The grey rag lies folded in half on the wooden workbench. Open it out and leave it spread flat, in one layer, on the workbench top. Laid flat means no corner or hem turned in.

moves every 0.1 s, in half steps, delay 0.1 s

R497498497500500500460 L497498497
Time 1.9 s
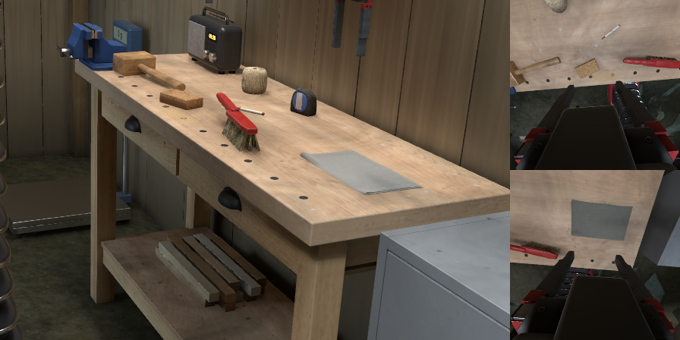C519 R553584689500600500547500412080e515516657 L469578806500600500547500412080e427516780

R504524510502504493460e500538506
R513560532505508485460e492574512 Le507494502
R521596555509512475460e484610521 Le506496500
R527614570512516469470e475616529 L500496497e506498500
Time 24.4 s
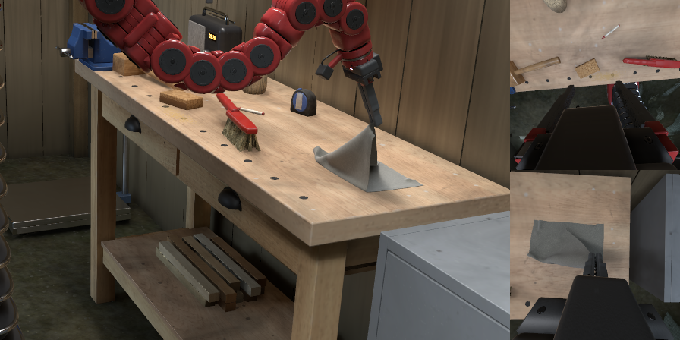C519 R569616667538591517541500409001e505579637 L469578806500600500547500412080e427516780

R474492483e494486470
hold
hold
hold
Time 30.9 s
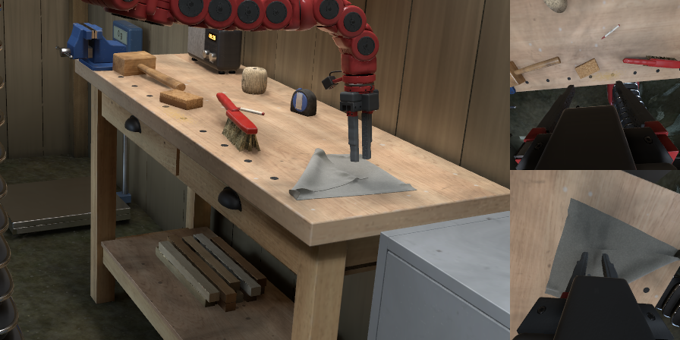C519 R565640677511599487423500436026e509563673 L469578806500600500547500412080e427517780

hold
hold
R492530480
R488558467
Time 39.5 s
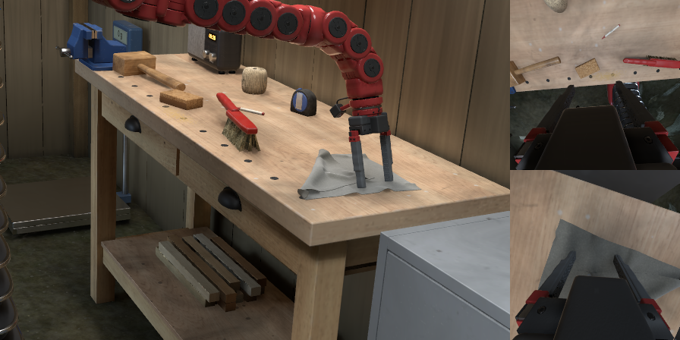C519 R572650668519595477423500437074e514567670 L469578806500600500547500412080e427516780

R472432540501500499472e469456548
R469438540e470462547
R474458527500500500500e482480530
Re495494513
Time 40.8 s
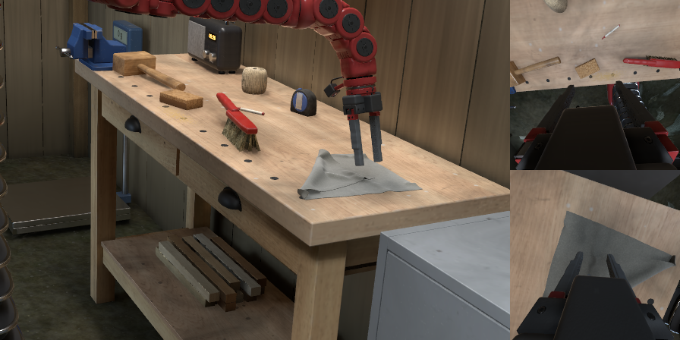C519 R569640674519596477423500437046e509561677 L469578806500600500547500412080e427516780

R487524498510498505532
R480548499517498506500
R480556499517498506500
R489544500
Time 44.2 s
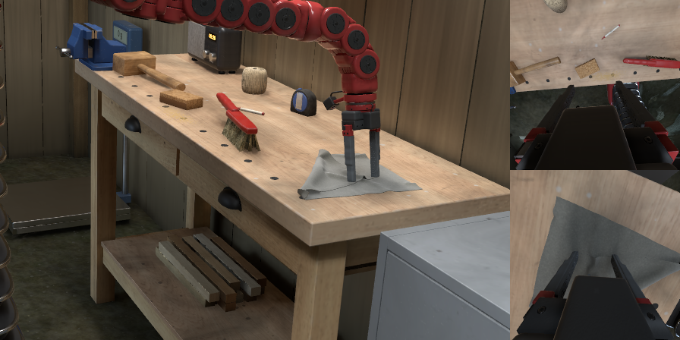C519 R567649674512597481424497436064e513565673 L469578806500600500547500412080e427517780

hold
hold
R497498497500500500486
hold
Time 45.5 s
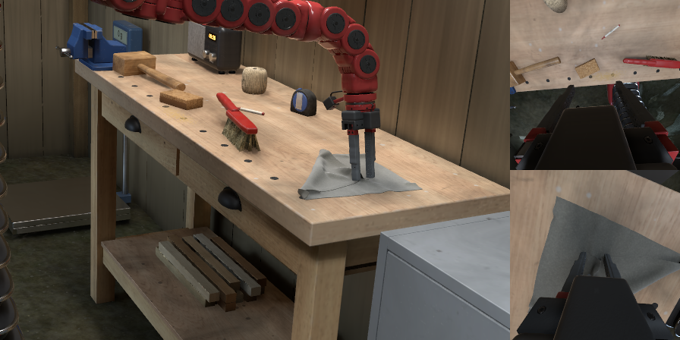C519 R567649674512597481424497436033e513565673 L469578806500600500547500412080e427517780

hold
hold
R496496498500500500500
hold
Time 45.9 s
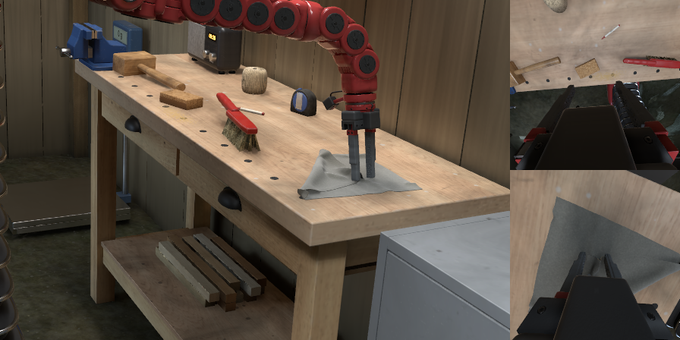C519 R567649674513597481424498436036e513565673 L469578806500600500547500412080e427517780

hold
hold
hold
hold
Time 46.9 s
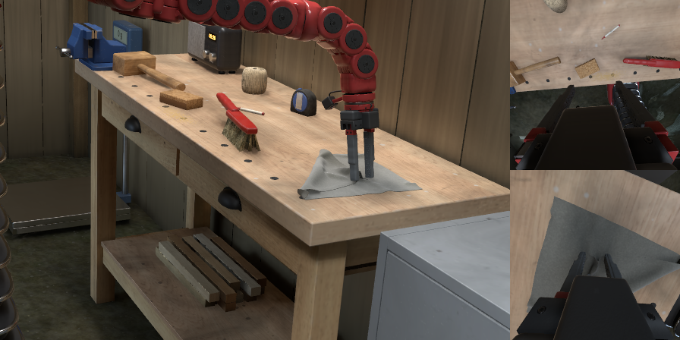C519 R566649673512597481424497435032e511565674 L469578806500600500547500412080e427517780

R496496496500500500490
R497498497500500500490
R497498497500500500492
R497496497500500500492
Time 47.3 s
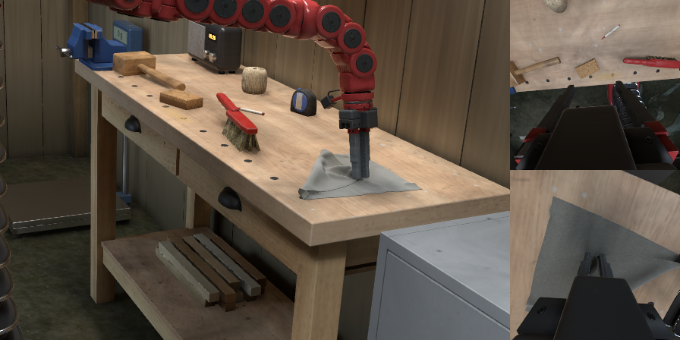C519 R565649673512597481424497436015e511564674 L469578806500600500547500412080e427517780

hold
R497496497500500500495
R497498497
hold
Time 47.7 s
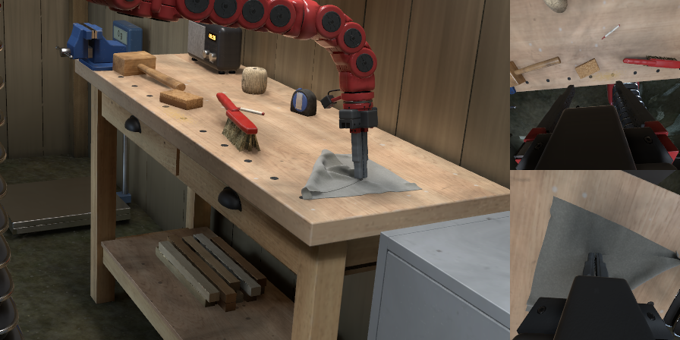C519 R565648673512597481424497435003e511564674 L469578806500600500547500412080e427517780

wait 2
R497496497
R497490497
R497480497
R493464498e490486504
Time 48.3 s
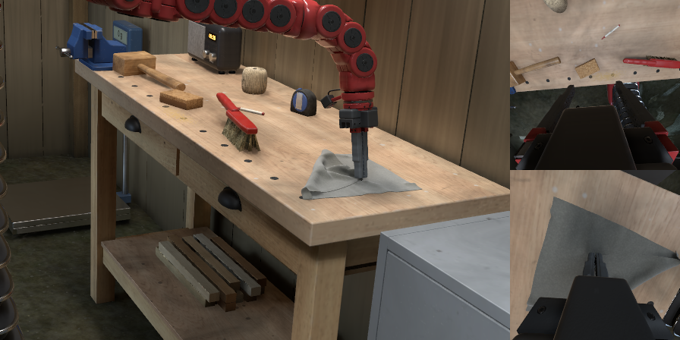C519 R565648673512597481424497436003e511564674 L469578806500600500547500412080e427517780

R489452500e486482508
R487458501e486488508
hold
hold
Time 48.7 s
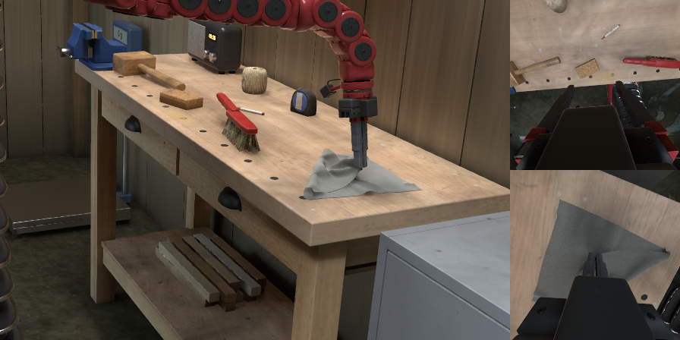C519 R564642673513597481424498435002e509562675 L469578806500600500547500412080e427517780

hold
hold
hold
hold
hold
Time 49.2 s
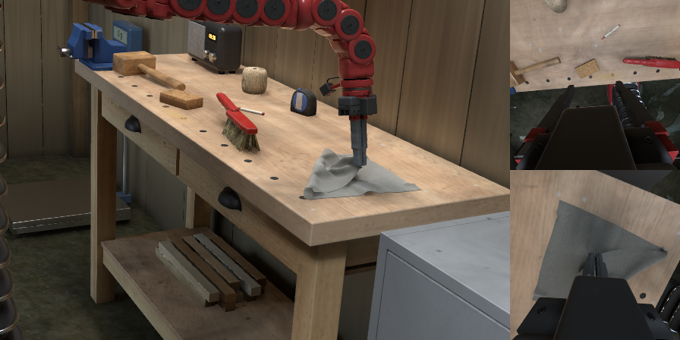C519 R564641673512597481424497436002e508561675 L469578806500600500547500412080e427517780

R499498499
hold
hold
R499498499
hold
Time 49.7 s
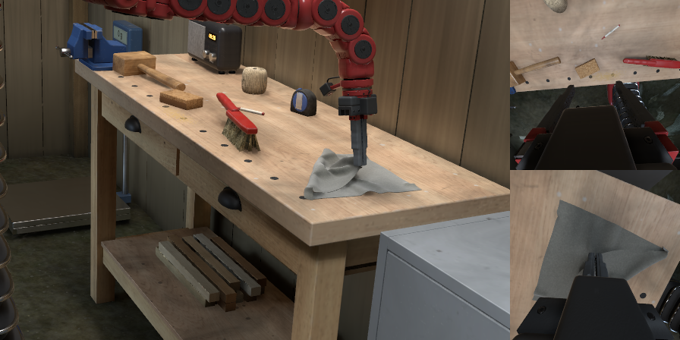C519 R564642674512597481424497436002e508561675 L469578806500600500547500412080e427517780

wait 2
R489484502504490496500
R480466508506480492500e449510498
R473454512507474490500e432510492
R476454509505476490500e443518485
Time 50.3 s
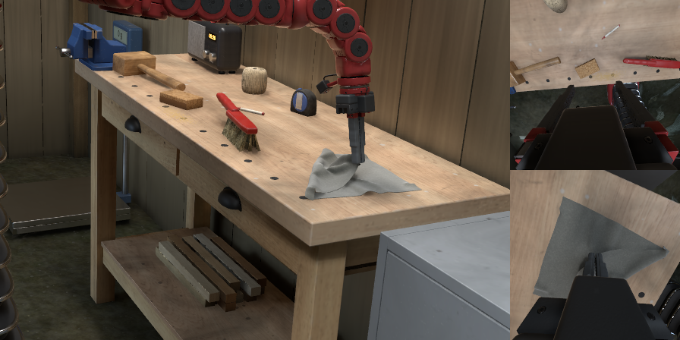C519 R563640675515598484427500432002e506561675 L469578806500600500547500412080e427517780

R477462508503478492500e455516484
R483470508502482493500e465512486
R486472505502484493500e472512482
R497466503505488490500e486522458
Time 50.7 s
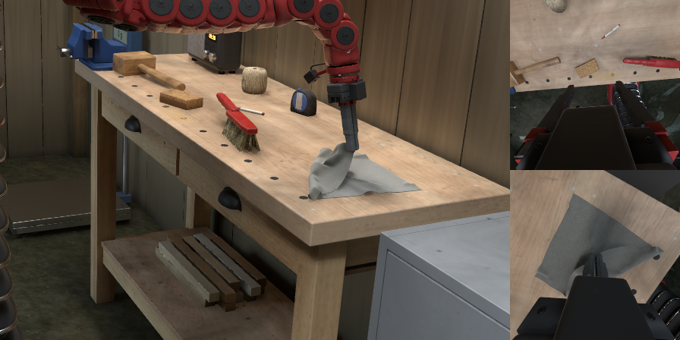C519 R559634676521597488435505424002e497563673 L469578806500600500547500412080e427517780

R490468507503486492500e500542432
R477470511503480492500e505550403
R456474514502472493500e505546391
R444474516503466492500e502530391
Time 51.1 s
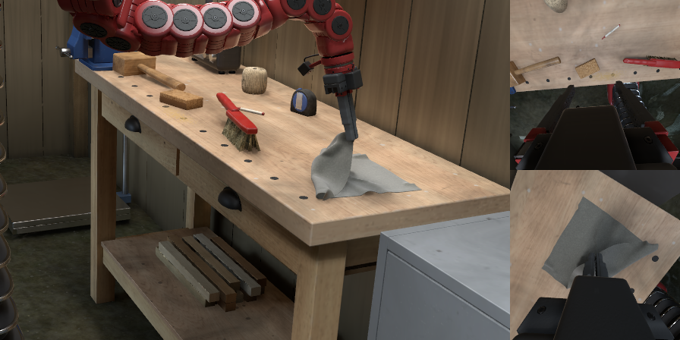C519 R558628678528596491442510419002e495568665 L469578806500600500547500412080e427517781

R434472520503462492500e502522402
R426470523503458492500
R417472525502456490500
R411476528500454489500e488524443 Le503498500
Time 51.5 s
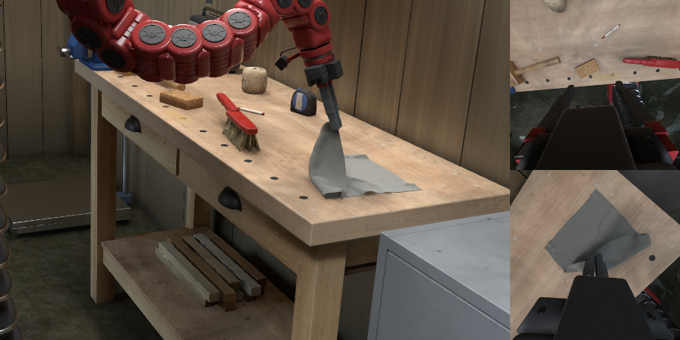C519 R549623682535594498460513409002e495572648 L469578806500600500547500412080e427517780

R406494528498452489500
R406514525496450490500
R411534522493450493500
R416552518490450493500
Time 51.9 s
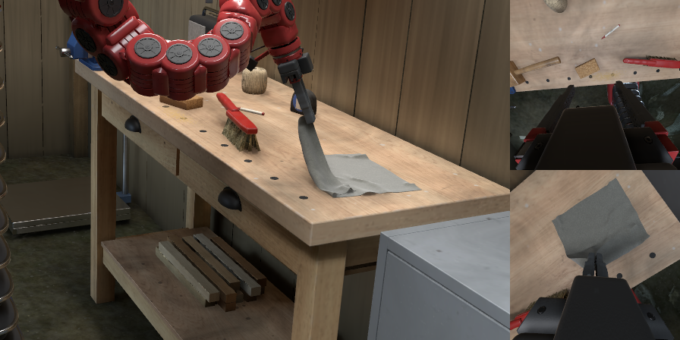C519 R535623686541591506485513402002e491576640 L469578806500600500547500412080e427516780

R420566517489450494500
R423574514487450495500e454556480
R429578512489450497500e455558481
R430580510487452498500e458550484
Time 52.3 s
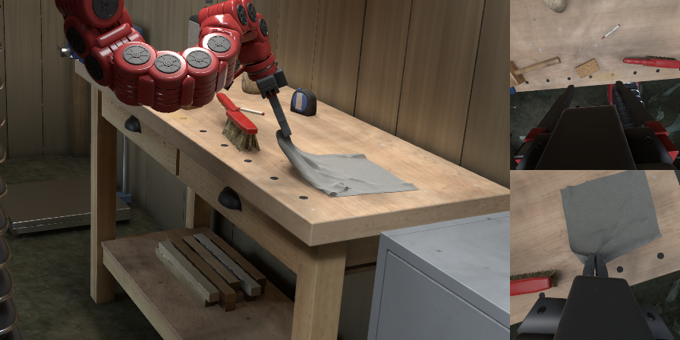C519 R523633689542590511511507401002e485582636 L469578806500600500547500412080e427516780

R438578506489462502500
R442572505490476507500
R457552501
R475532499
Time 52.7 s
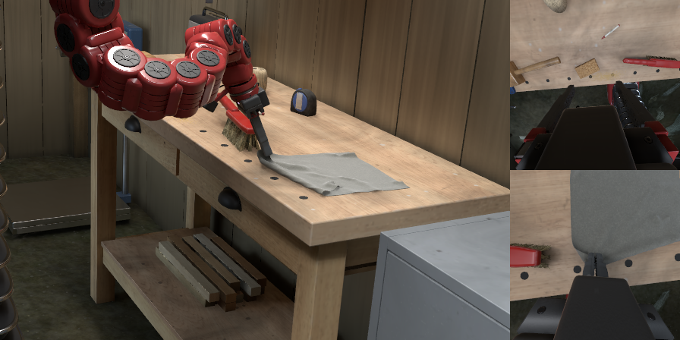C519 R514645691539591513529501404002e479589634 L469578806500600500547500412080e427516780

hold
hold
R497498500500498500500
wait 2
R499498499500500500526
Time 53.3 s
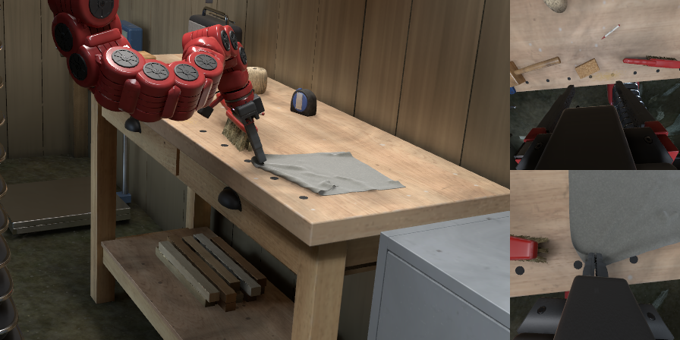C519 R512648691537592512531500405002e478591634 L469578806500600500547500412080e427516780

hold
hold
hold
hold
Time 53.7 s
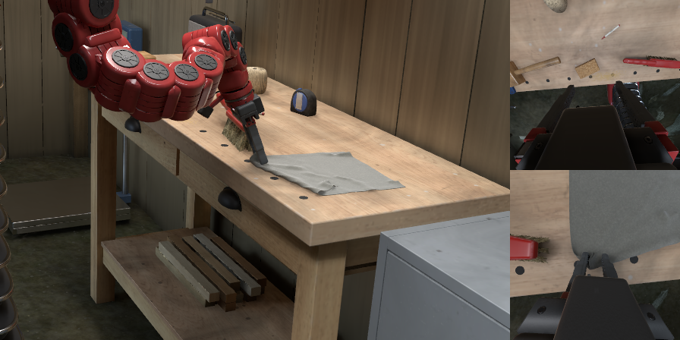C519 R512648691537592512531500405028e478591634 L469578806500600500547500412080e427516780

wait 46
R501488499
R509474497
R534464498
R561462498e529488517
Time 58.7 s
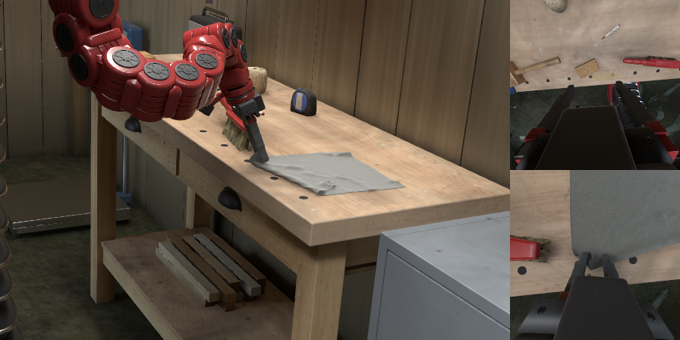C519 R513646691537592513531500405028e478591634 L469578806500600500547500412080e427516780

R561472498e525494515
R543482499e517498512
R520492498500500500500e508502509
R506496497
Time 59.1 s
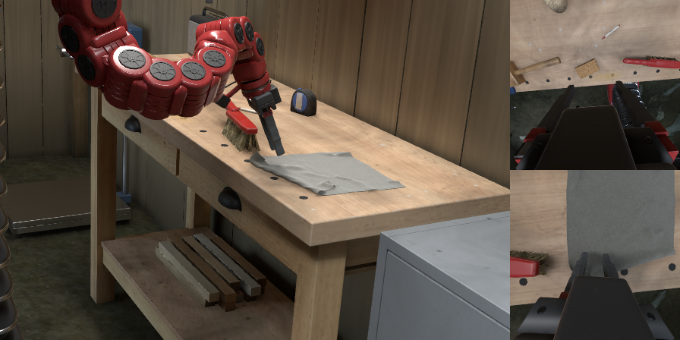C519 R521642691537592512531500405028e482589636 L469578806500600500547500412080e427516780

hold
hold
R519490491498494504540
R540484482497486508540
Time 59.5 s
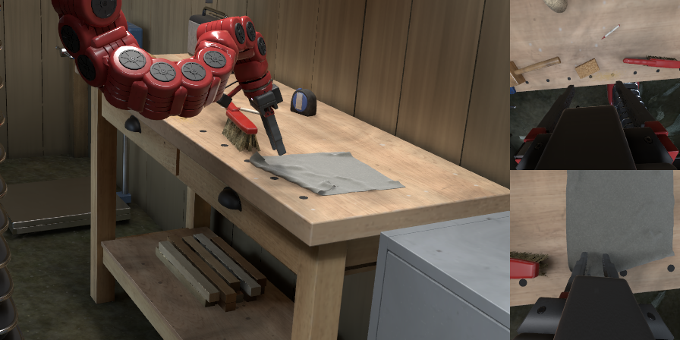C519 R521642691537592512531500405028e482589636 L469578806500600500547500412080e427516780

R563484471494478511540
R578488463494474511540
R589496458495472510534e543488493
R594504454497470508500e541496497
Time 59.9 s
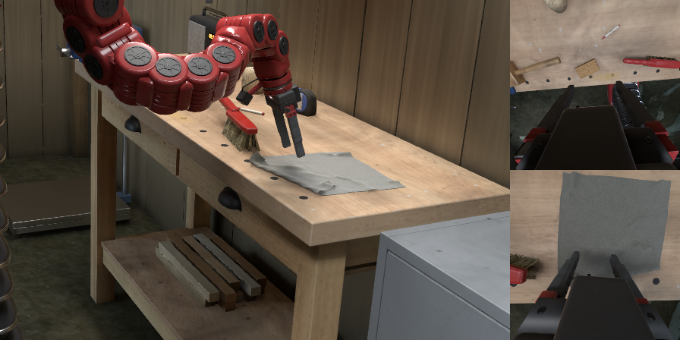C519 R531640687530594513541499409067e487587635 L469578806500600500547500412080e427516780

R595518452498468507500
R592528455500468503500
R565538467500476500500
R533544477
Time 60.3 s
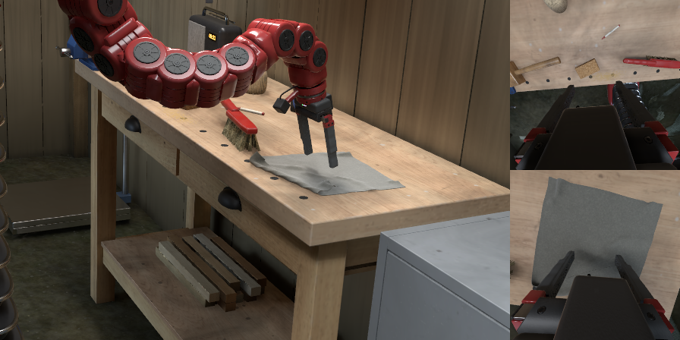C519 R545643681523596517556501417080e494586635 L469578806500600500547500412080e427516780

R508536485
R493524487
R479512484
R468506478500500500500
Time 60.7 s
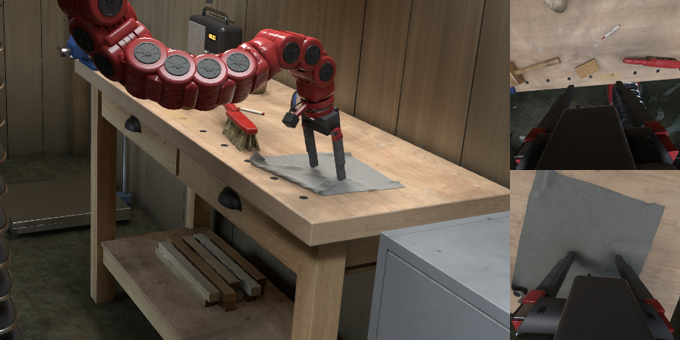C519 R547648679523596518559501419080e494589635 L469578806500600500547500412080e427516780

R460502469499500501500
R455500466
R450496464500500503500
R445496461498500504500
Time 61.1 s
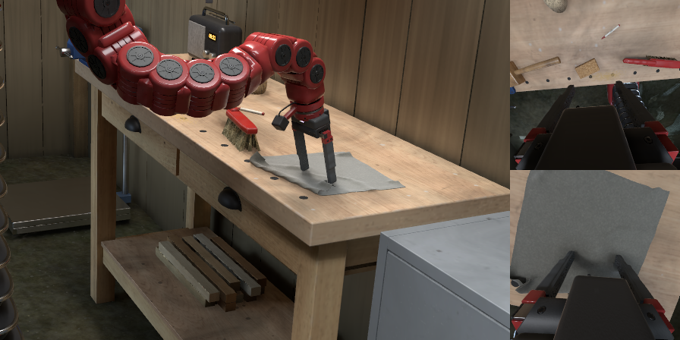C519 R542649674523596517559500419080e491590629 L469578806500600500547500412080e427516780

R441496460498500504500
R438498457
R435498457498500504500
R432498454e469496447
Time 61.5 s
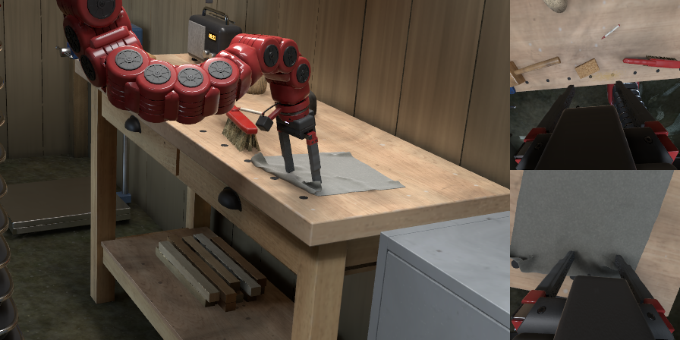C519 R533649669522596516559500419080e487591621 L469578806500600500547500412080e427516780

R431498455498500504500
R431500452497500506500
R432500454
R434498455
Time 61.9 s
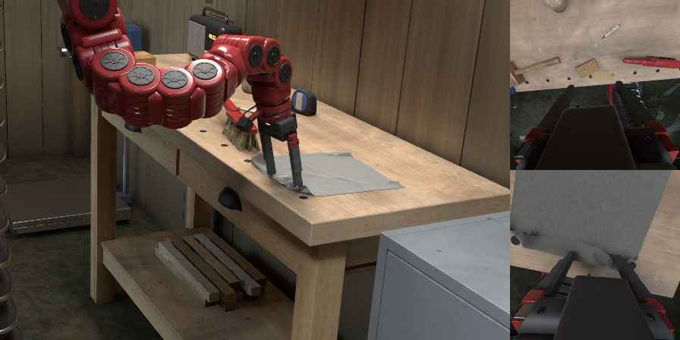C519 R523649662521597515559499419080e481590612 L469578806500600500547500412080e427516780

R436498455500500506500
R438498457500500506500
R449490463
R461478473498500504470e484488474
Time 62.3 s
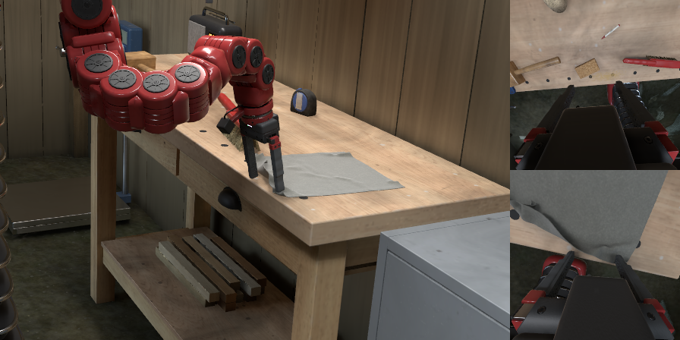C519 R513649655519597514559500419080e475590605 L469578806500600500547500412080e427516780

R476454489497504503500e510464488
R490434507497510503500e534448504
R507424534499516499500e553442530
R525424565502518496500e565440555
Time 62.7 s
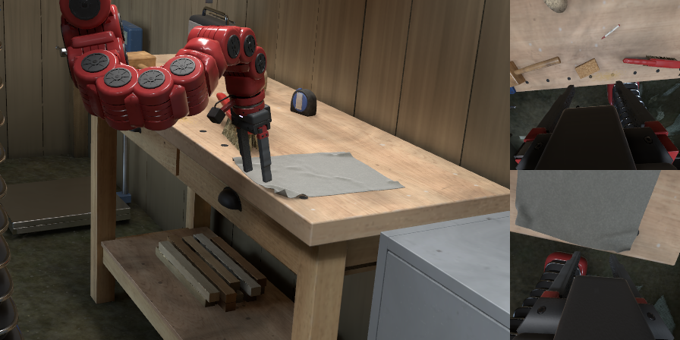C519 R509642654518598512557500418050e474587602 L469578806500600500547500412080e427516780

R538438590503520494500e568456584
R547454606503520494500e563468603
R551468616504520493500e552490618
R551480614506520495500e541502617
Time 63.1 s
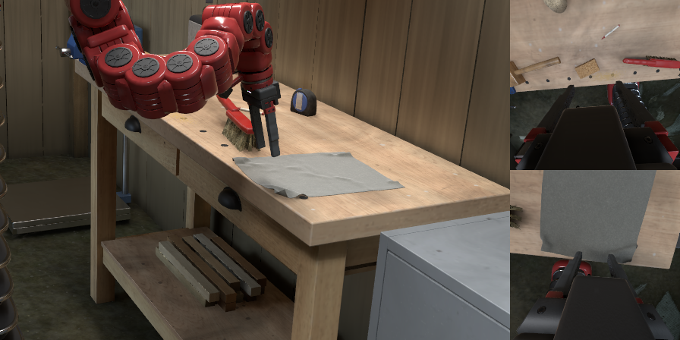C519 R515634667522597511548499412050e483579612 L469578806500600500547500412080e427516780

R537488586
R521494552503510497500
hold
hold
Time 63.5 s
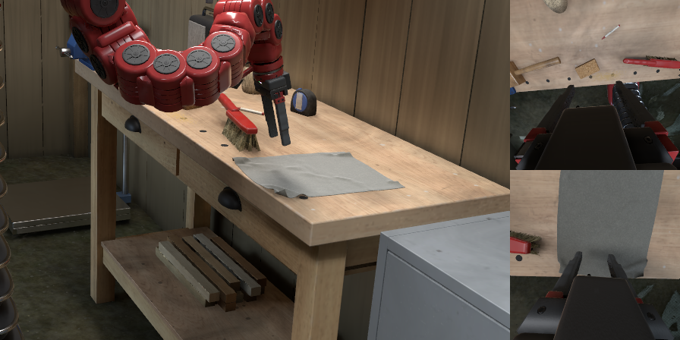C519 R521632680524596511541500409050e489580627 L469578806500600500547500412080e427516780

hold
R500498497
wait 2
R500498497
R502498496
hold
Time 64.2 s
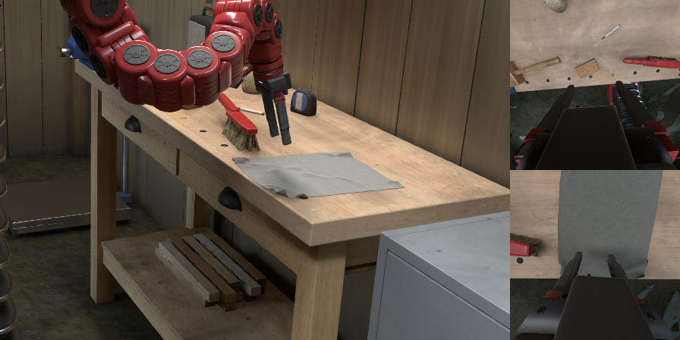C519 R521632680525596511541500409050e489580628 L469578806500600500547500412080e427516780

hold
hold
hold
R528502507501500499530
R560504518
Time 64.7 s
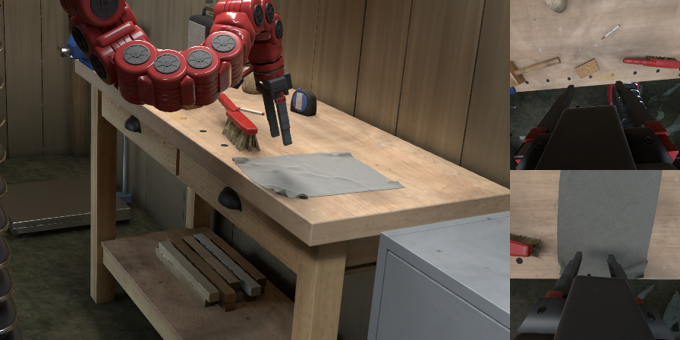C519 R521632680525596511541500409050e489580628 L469578806500600500547500412080e427516780

R592508529503500497500e525512556
R612510535503498494500
R623514538503498492500
R629518539503500489500
